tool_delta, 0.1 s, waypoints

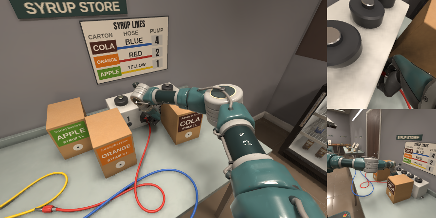R -90 524 598, -41 91 5, 81 34 47, 3, tips 17 35 105, 18 61 107, 6 45 63, -10 43 56, -22 41 51. Base. Head -30 36. Camera 1419, 0 59 81, 100 0 0

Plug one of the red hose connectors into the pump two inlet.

R494500498500499499497t504521487i505480487m500500500r500500500l501499501 B500500500 E500501
